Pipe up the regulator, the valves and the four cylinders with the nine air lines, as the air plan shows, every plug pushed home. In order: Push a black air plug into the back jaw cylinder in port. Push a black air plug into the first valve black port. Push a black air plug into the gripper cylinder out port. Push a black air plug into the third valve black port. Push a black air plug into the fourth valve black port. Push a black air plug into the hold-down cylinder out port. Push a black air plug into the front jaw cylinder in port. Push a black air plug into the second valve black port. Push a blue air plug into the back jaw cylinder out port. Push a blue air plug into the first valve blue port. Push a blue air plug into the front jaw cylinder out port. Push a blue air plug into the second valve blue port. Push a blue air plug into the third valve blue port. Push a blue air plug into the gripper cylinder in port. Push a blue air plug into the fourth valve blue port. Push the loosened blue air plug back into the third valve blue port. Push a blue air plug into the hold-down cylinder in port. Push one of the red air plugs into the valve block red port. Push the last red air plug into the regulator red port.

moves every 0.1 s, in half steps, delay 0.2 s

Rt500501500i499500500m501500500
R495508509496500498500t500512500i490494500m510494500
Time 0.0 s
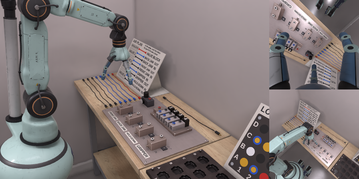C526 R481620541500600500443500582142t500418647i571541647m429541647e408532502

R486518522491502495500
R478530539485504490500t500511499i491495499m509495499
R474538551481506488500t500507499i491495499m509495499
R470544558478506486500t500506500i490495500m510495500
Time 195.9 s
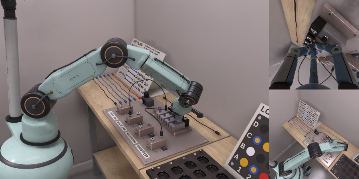C526 R549665530490576564410520462007t500489648i516510646m495501647e479576496

R500452500496496498500
R498446500492490497500
R498452496485482492500
R497462492481478490500
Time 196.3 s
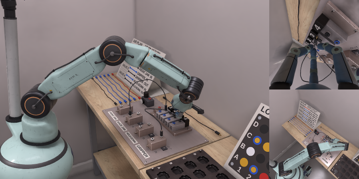C526 R549656530489578562411520459007t500489648i516510646m495501647e476572497

R499478494485484494500
R500492498
hold
hold
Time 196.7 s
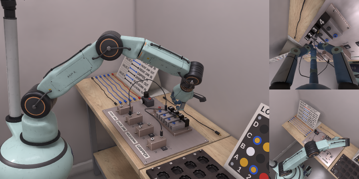C526 R548651528487584552417520447007t500489648i516510646m495501647e475569499

R495488492491490495500t500489499i503501501m486510500
R492476483481478488500t500483499i510506500m481513499
R490472479474474487500t500482499m481513500
R489474477474474487500i507504500
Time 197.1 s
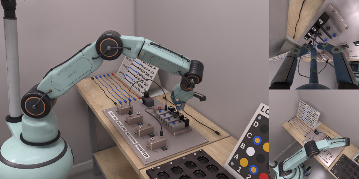C526 R548649527487587548421520442014t500485647i517510647m490504647e473567500

R489476477474474487500m494504500
R488480479475474489500
R488482483475474489500
R490484485477474489500
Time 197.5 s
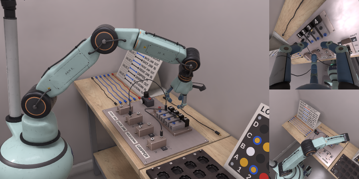C526 R545644521489595528436515425043t500470647i526515647m475514647e468562503

R489484489483468490500
R487486491489466491500
R489488493493464495500
R489488493498464496500
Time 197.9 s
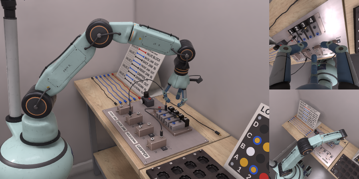C526 R543641518493599511458507410043t500470647i526515647m474515646e463557505

R491490493500462496500
R491490493498462496500
R491490495498464496500
R491490495498464496500
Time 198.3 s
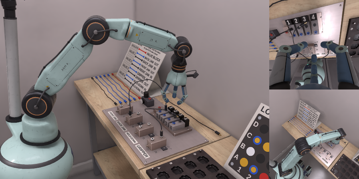C526 R541638516493600507485506401043t500470647i526515647m474515646e461555506

R491490495498462496500
R489490495500462496500
R489492495500462498500
R491494495498462496500
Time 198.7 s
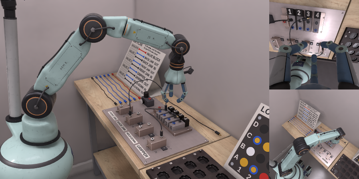C526 R539636515495600505513505401043t500470647i526515647m474515646e458553506

R493494495498462496500
R493492495498464496500
R491494493498462496500
R491496493500462496500
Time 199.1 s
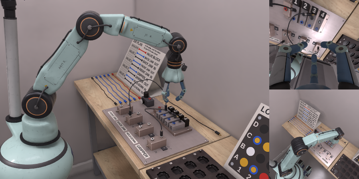C526 R537635514496600502538504407043t500470647i526515647m474515646e455551506

R491496495500464496500
R491496495498464496500
R491496493500464498500
R491496493502462498500
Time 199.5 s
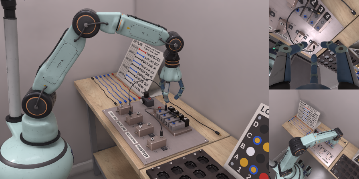C526 R535634512499600500564501423043t500470647i526515647m474515646e452548506

R489496491502462496500
R489498493502462498500
R489496495502462498500
R489498495502464498500
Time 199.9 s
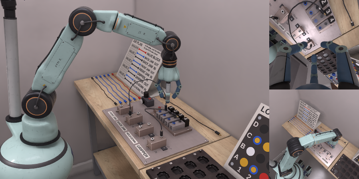C526 R533633510501600502584500445043t500470647i526515647m474515646e449546505

R487498493504464498500
R485498494504462498500
R487498495502462498500
R489500495502462498500
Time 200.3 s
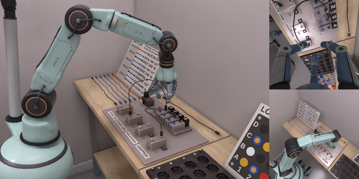C526 R530632509503600504596499471043t500470647i526515647m474515646e446544504

R489498495504462498500
R485498496504462498500
R485498496502462498500
R488498497502462498500
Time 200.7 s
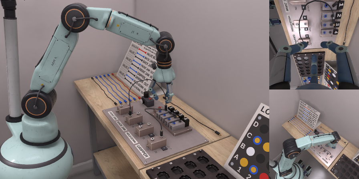C526 R528632508503600507600497499043t500470647i526515647m474515646e443543503

R488500497502464498500
R489500495504464500500
R490500497508464499500
R490502497510464501500
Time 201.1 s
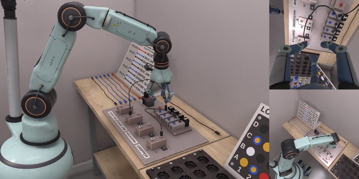C526 R525632508503600509597495523043t500470647i526515647m474515646e442542503

R488502499514464502500
R488504499516466502500
R488506499518468502500
R488508499518468502500
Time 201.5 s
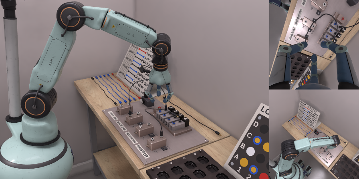C526 R523632508498598518588493548043t500470647i526515647m474515646e442542501

R486508502519466504500
R486510504517466504500
R486512504516466502500
R488512503516468502500
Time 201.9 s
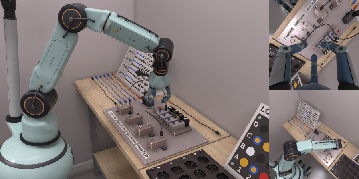C526 R519634508489595531571486569043t500470647i526515647m474515646e446544499

R490510503514474502500
R494508503510482503500
hold
R500502500502498500500
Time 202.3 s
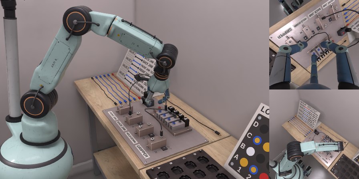C526 R517636509481591537557479579043t500470647i526515647m474515646e450546498

R500500500
hold
hold
hold
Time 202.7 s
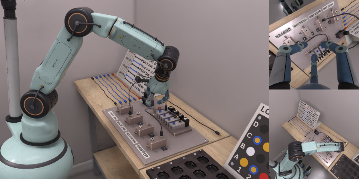C526 R517636509481590538556478580043t500470647i526515647m474515646e450546498

hold
R498510498504502504500
R494522497511504505500
R492534497517504508500
R490540499519506510500
R490542503521506510500
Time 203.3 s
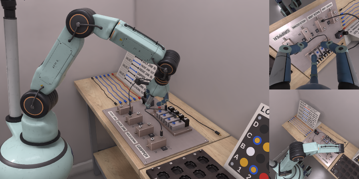C526 R516641509478587545559475577043t500470647i526515647m474515646e453548496

R491544507523506509500
R491544511521506510500
R490542515519506510500
R491530513515504506500
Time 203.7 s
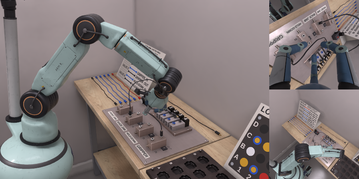C526 R514650511474577559564468570043t500470647i526515647m474515646e460553492

R495518509510502503500
R496510504
R498504502502500502500
hold
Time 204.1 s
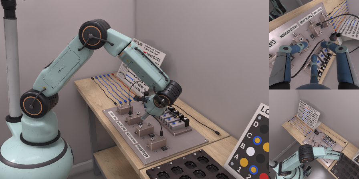C526 R512654513473571565567465566043t500470647i526515647m474515646e463556491

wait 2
Rt500508503i492496500m507496502
hold
Rt500509503i493496500
Rt500514499m507496501
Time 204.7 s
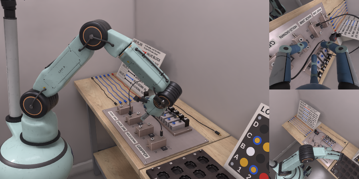C526 R512654513473570566567465566038t500473648i523513647m476514648e463557491

Rt500515497m508495500
Rm509495499
Rm510494498
Rm507496498
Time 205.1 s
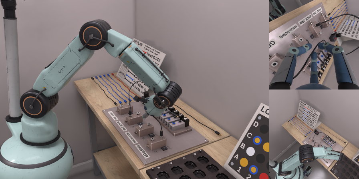C526 R512654513473570566567465566017t500489648i518511647m485509649e463557491

hold
hold
R500488500
R500474500
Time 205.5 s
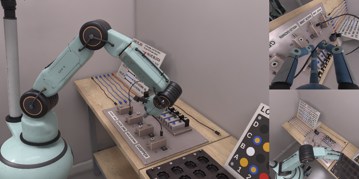C526 R512654513473570566567465566009t500492647i518511647m492505647e463557491

R500462502502500500500
R498454502504500502500
R498450504504500502500
R498450504504500502500
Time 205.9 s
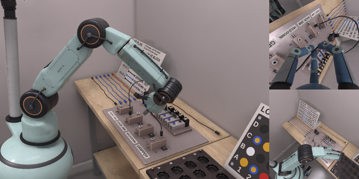C526 R512648514473570566567464565009t500492647i518510647m492505647e460554491

R497450506
R495450509504500502500
R493450511504498504500
R493452511506494503500
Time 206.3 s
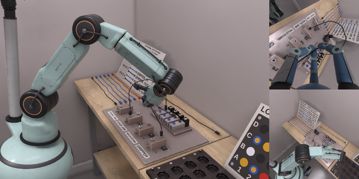C526 R512637515472568568567463564009t500492647i518510647m492504647e456550492

R491454513508490503500
R488456515508488503500
R482454518509486505500
R478454519509486505500
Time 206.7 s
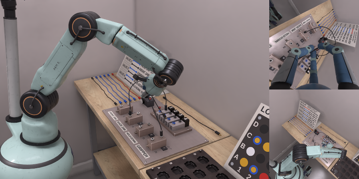C526 R510627517467564569565462566012t500491647i518510647m488504648e454549493

R478460517506488503500
R478462517506488503500
R481470514506490503500
R487480510504492504500
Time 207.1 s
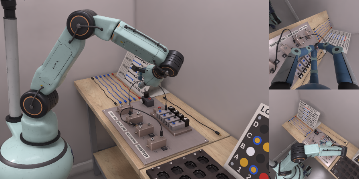C526 R505617521459560569559460570009t500492647i518510647m492504647e451547495

R492490505
hold
hold
hold
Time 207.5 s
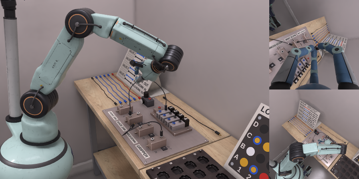C526 R502613523455557568557459572009t500492647i518510647m492504647e451547496

hold
hold
hold
hold
